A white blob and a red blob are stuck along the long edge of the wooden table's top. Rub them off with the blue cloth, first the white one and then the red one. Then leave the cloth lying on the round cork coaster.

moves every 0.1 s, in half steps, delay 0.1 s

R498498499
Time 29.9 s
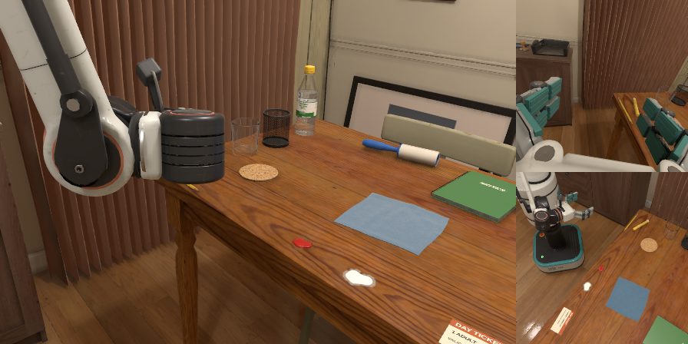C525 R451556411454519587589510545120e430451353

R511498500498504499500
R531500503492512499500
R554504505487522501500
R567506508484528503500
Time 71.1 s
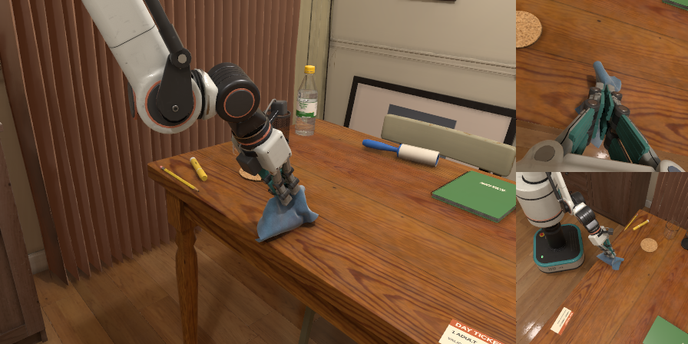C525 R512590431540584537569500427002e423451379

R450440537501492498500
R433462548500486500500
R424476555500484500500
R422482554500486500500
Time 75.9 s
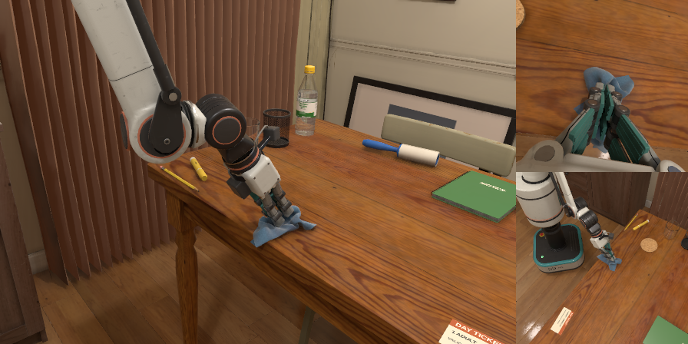C525 R509607432543583534564499423002e432463386

R469506525502484501500
R468504524501484503500
R470504523501484503500
R479504516
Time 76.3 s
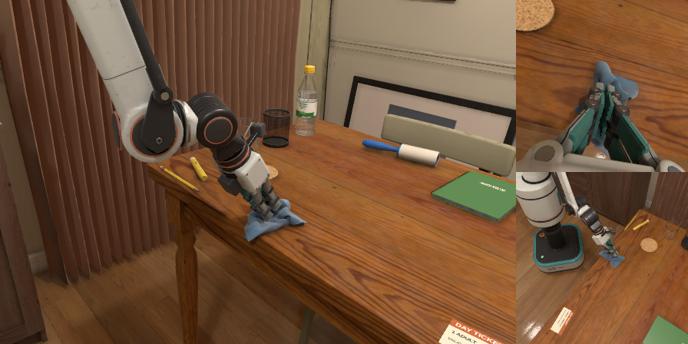C525 R503607437539583539572498431002e430463388

hold
hold
hold
R497482501
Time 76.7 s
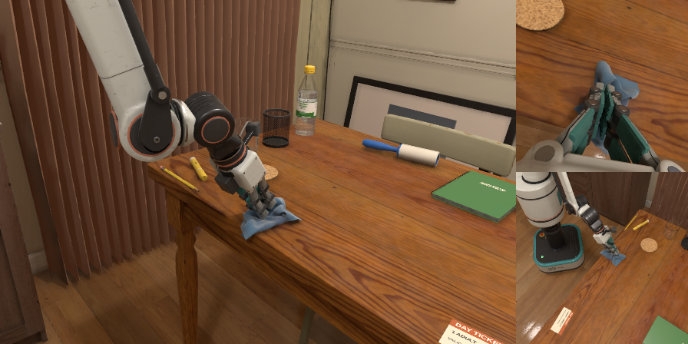C525 R502607438539583540573499431002e430463388

R497458501
R498430499
R496412500
R485408512503498499500
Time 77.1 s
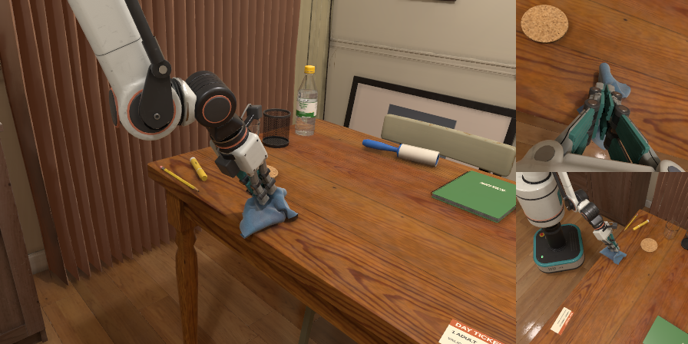C525 R502594438538584540573500432002e423452384

R473416526503494499500
R456438545500490500500
R441460561500486500500
R436474564500486500500
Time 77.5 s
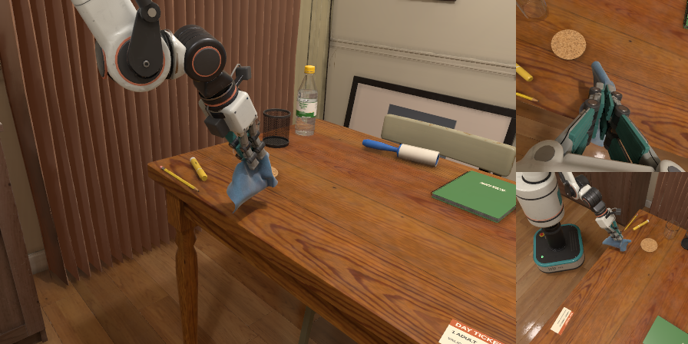C525 R493581448535584542577500437002e411443384

R441478557500486500500
R454482545500488500500
R467488531
R484494515502496501500
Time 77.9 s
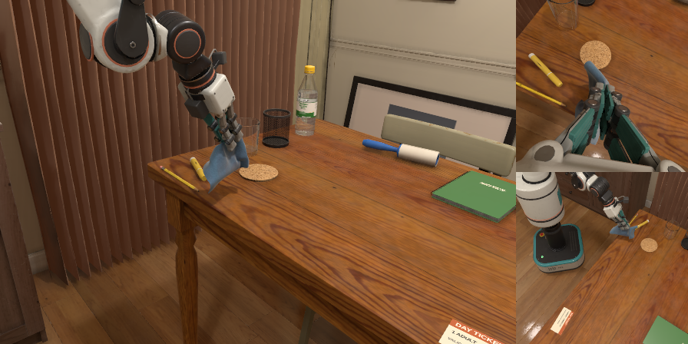C525 R483578458532584544582499443002e405440387

R495496502
hold
hold
hold
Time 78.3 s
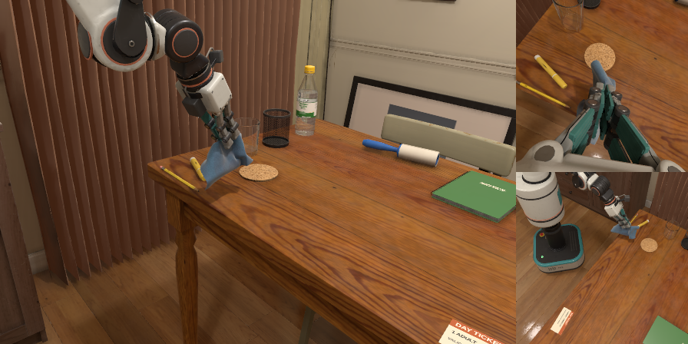C525 R483577459531584545583500444002e405440387

hold
hold
hold
R498496499
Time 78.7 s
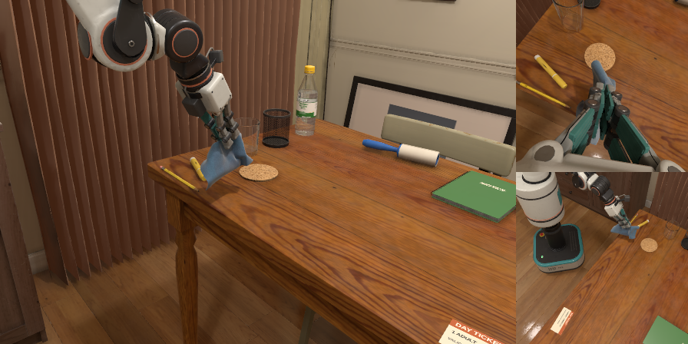C525 R483577459531584545583500443002e405440387

hold
hold
hold
hold
